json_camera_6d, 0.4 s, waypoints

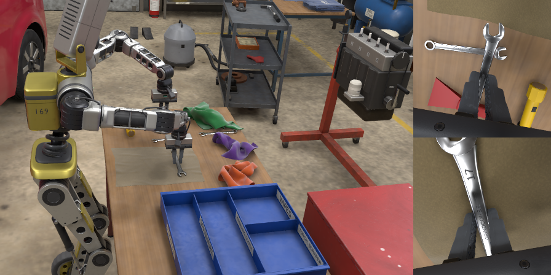R -127 100 2089, -8 87 49, -97 5 -24, 17. L -197 -103 2200, -7 87 48, -97 5 -24, 10. Base. Camera 1130, 7 -87 -49
{"right": {"position": [-0.127, 0.100, 2.089], "rotation": [0.230, 0.492, -0.840, -0.970, 0.049, -0.236], "gripper": 0.017}, "left": {"position": [-0.197, -0.103, 2.200], "rotation": [0.232, 0.488, -0.842, -0.970, 0.051, -0.238], "gripper": 0.010}, "base": [0.000, 0.000, 0.000]}

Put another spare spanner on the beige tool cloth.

{"right": {"position": [-0.128, 0.099, 2.088], "rotation": [0.238, 0.492, -0.837, -0.968, 0.053, -0.244], "gripper": 0.032}, "left": {"position": [-0.197, -0.104, 2.200], "rotation": [0.232, 0.488, -0.842, -0.970, 0.051, -0.238], "gripper": 0.000}, "base": [0.000, 0.000, 0.000]}
